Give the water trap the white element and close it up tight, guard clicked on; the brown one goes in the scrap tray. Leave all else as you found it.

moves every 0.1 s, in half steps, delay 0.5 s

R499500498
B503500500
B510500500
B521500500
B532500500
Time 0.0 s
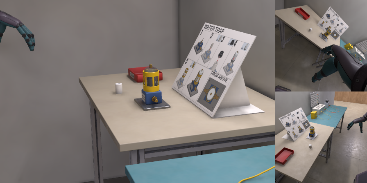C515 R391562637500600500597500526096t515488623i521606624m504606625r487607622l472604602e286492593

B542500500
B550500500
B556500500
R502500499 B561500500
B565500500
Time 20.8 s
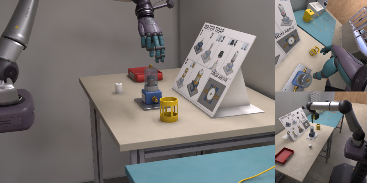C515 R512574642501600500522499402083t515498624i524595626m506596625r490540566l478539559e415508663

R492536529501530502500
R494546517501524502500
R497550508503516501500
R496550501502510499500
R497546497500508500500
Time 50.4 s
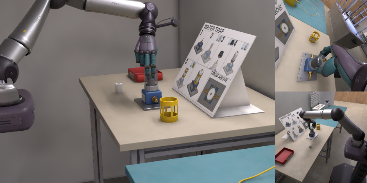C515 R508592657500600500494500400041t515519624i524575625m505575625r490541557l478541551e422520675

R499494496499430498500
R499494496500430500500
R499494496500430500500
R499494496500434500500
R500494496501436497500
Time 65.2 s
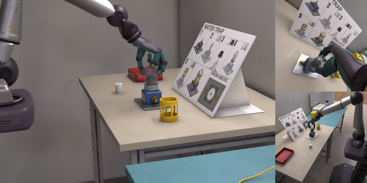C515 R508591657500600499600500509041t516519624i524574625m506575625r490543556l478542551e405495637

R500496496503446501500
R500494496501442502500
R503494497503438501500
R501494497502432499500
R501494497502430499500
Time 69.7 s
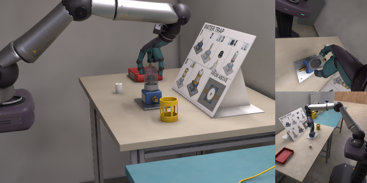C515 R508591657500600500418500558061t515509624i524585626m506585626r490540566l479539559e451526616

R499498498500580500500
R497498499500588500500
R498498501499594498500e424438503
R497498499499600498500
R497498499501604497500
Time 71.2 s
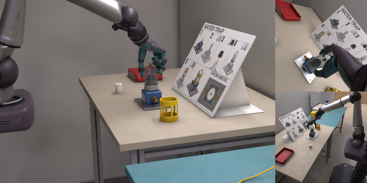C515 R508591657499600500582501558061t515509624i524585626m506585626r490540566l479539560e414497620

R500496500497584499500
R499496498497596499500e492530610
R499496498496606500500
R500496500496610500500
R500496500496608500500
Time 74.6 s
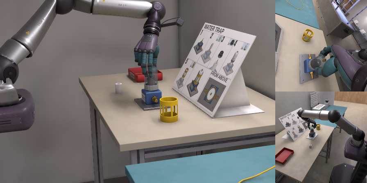C515 R508591657500600500466500406043t516517624i524575625m506576625r490540565l478539559e428526676

Rt501527493i498486497l500500498
Rt501529492i498485497m500485496r500501497l500501498
R499500498500496500500t502535489i498482496m499483494l500501498
R499500498500484500500t502538487i498480495m499481493
R499498498500472500500t502534489i498482495m500482494r499501499l500501499
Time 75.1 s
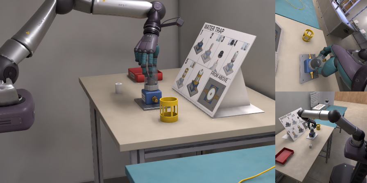C515 R508591657500600500466500406041t516518624i524574625m506575625r490540560l479540555e428526676

R499498498500460500500r499501499l500501499
R499498498500454500500t501529492i498485496m500485495
R497498499499448498500i498485497r500501499
R499496498499442498500t502531491m499484495
R499496496500436500500t502529492m500485495r500501499
R499496496500434500500
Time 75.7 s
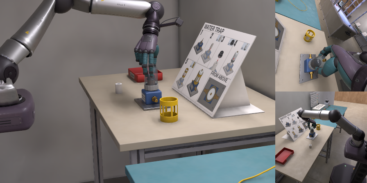C515 R508591657499600500473500404041t515518624i524574625m506575625r490541557l479541552e426524676

R499496496502430499500t502527493i498486497m500486496
R499496498501428497500
R499496498499426498500t502529492i498485497m500485496
R499494498499426498500
R499494498500428500500t502533490i498483496m500484495
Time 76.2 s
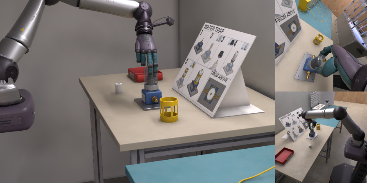C515 R508591657500600500514500401041t515518624i524574625m506575625r490543556l478542551e417516674

R499494498502428499500t503537488i498481495m499482494
R499496496502430499500t503538487m499481493
R499494496502432499500
R499494496500436500500i498481495
R499494496500442500500
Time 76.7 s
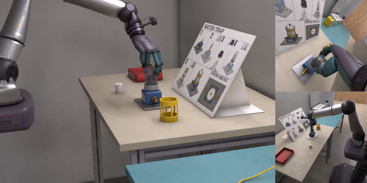C515 R508591657500600499565500424041t515518624i524574626m506575625r490543556l478542551e407505664

R499494496502446499500
R499496496502452499500t502537488m500482494
R499498498502458499500t502536488i498482495
R499498498500466500500t503538487i498481495m500481493
R499498498500480500500t503538487
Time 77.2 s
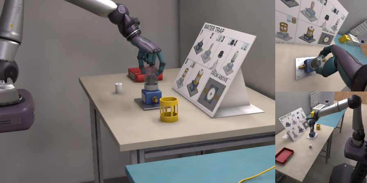C515 R508591657499600500595500469041t516518624i524574625m506574625r490543556l478542551e404498650

Rt502533490i498484496m500484495
R497498499502498499500t502527493i498487497m500487496
hold
hold
hold
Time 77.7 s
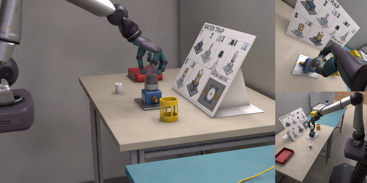C515 R509590657500600500600500504041t515518624i524574625m506574625r490543556l478542551e405496638

R499496498
R499492498
R499490498
R497488499
R497488499
R497490499t503531491i498484496m500484495
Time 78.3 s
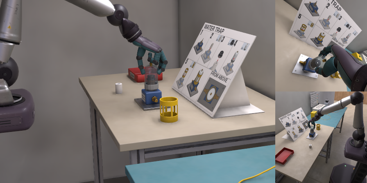C515 R508590657500600500600500508041t515518624i524574625m506575625r490543556l478542551e405495637

Rt503535489i498483496m499483494
R499496498t504538487i498481495m499481493
hold
Rt504538487
hold
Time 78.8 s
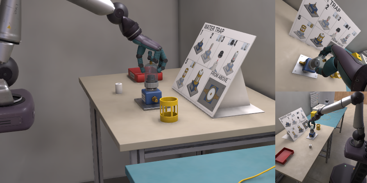C515 R508588657500600500600500508041t515518624i524574625m506575625r490543556l478542551e404495636

R497496499
R497488499
R499476496
R499468496
R499462496
R499458498
R499456498
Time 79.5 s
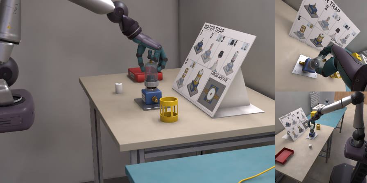C515 R509587657500600500600500508041t515518624i524574625m506575625r490543556l478542551e404495636

R499454498500502500500
R499452496500504500500
R493452488500508500500
R488456475500512500500
R483468460500516500500
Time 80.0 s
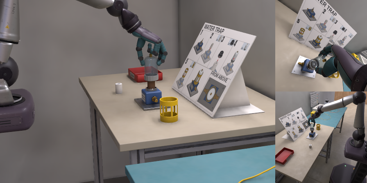C515 R509581657500600500600500508041t515518624i524574625m506575625r490543556l478542551e401494635

R479484450500518500500
R477498445500518500500
R477502440500518500500
R475506439500518500500
R473508435498520501500
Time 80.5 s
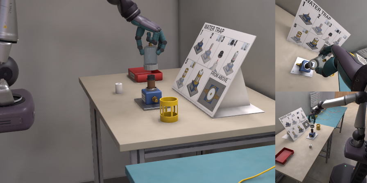C515 R508571655500600500600500504041t515518624i524574625m506575625r490543556l478542551e397493633

R472508436500520500500t503531491i498484496m500484495
R472506436500520500500t503527493i498486497m500486496
R473504435500520500500
R475506435500520500500
R476512436500520500500
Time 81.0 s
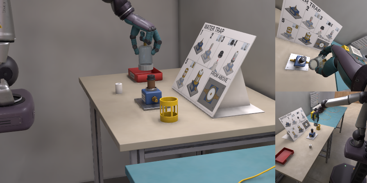C515 R503570643500600500599500490041t515518624i524574625m506575625r490543556l478542551e391492629

R477516438500520500500t502530492i498485497
R480526448498516501500t503533490i498483496m500484495
R484536457498514501500t502528493i498486497m500486496
R488548473
R492556484500504500500
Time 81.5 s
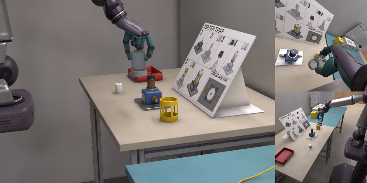C515 R497571629500600500597500474041t516518624i524574625m506575625r490543556l478542551e386491626

R495556493
R499554498
R498552501
R500552500
R499550498
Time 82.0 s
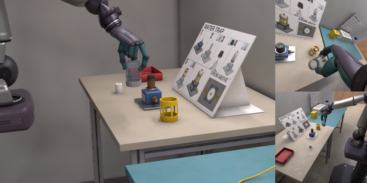C515 R493578618500600500593500463041t516518624i524574625m506575625r490543556l478542551e385491625

R499546498
R499540498
R499536498
R501534497
R499530498
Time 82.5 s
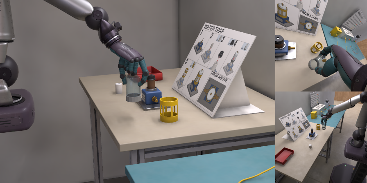C515 R493591618500600500593500462042t516518624i524574625m506575625r490543556l478542551e391492628

R499520498
hold
hold
hold
R499500498
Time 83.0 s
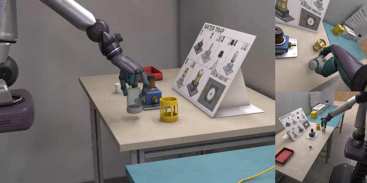C515 R493600618500600500593500462042t516518624i524574625m506575625r490543556l478542551e398493632

R499502498
R499506498
R497508499
R497508499
R497506499
R497504499
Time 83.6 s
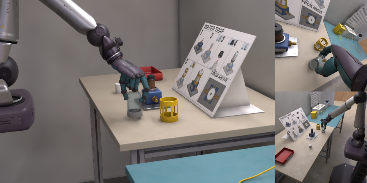C515 R493603618500600500593500462042t516518624i524574625m506575625r490543556l478542551e400494633

Rt501528493
hold
hold
Rt501514498i499493499m500493498
Rt501500500i500501500m500499500
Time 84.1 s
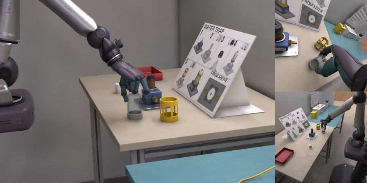C515 R493605618500600500593500462042t516518624i524574625m506575625r490543556l478542551e401494634

Rt501498500i500502500m500502500
Rt500497500i500505500m500504500
Rt500491500i500510500m500511500r500499502l500499501
Rt500488500i500512500m500513500r500498506l501497503
Rt500492500i500508500m500509500r500499504l500499504
Rt500497500m500503500r500497504l500499503
